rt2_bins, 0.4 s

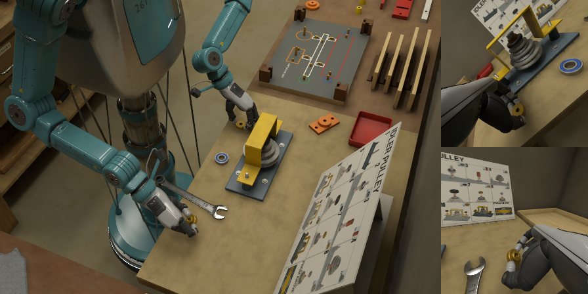R 370 -347 899, 43 39 -81, 71 -70 4, 14, tips 17 26 107, 18 66 108, 7 45 63. L 340 37 875, 0 0 -100, -100 0 0, 21, tips 15 -29 124, 24 -67 125, 6 -65 124. Base. Camera 730 -896 1899, -30 60 -74, 91 40 -4

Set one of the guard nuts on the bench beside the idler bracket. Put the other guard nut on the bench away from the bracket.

0 131 115 122 175 86 86 255 128 128 128 128 128 128 128 128 128 128 128 128 128 128 128 238 128 128 128 128 128 128 128 128 128 128 128 128
